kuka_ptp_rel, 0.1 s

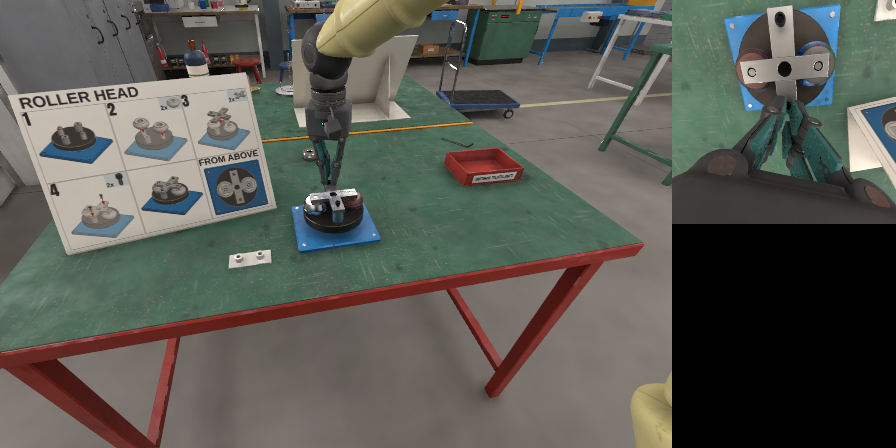R joints 149 13 29 101 -30 -59 55, 719 -84 922, 0 -1 -100, 31 95 -1, 8. Torso joints 405. Camera 135 -12 1264, 76 -11 -64, -14 -99 0

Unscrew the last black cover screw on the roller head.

PTP_REL {A1 -1.48, A2 1.73, A3 2.60, A4 0.02, A5 -2.95, A6 -1.35, A7 -9.73}
GRIP(0.2)
SET_torso({t1 0.9})
